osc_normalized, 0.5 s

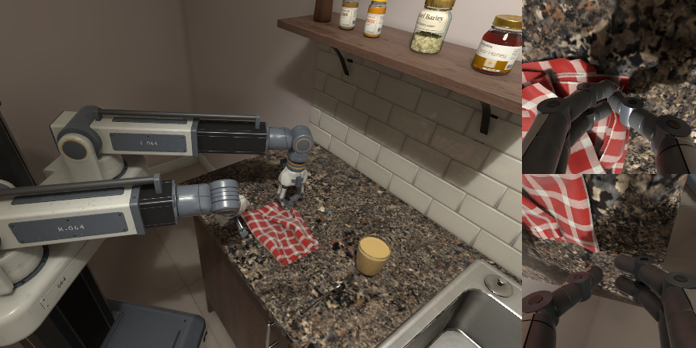R 459 149 84, -9 58 -81, -75 -58 -33, 10, tips 0 -15 146, 12 13 147, -12 13 146. L 603 297 21, -9 -5 -99, 85 51 -10, 0, tips 0 8 146, 12 -3 148, -12 -4 147. Camera 646 -485 744, -14 78 -61, 98 19 2

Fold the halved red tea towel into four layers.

[0.000, 0.000, 0.000, 0.000, 0.000, 0.000, 0.83, 0.000, 0.000, 0.000, 0.000, 0.000, 0.000, 0.000, 0.000, 0.000, -0.027, -0.016, 0.122, 0.000, 0.000, 0.000, 1.00, 0.000, 0.000, 0.000, 0.000, 0.000, 0.000, 0.000, 0.000, 0.000]
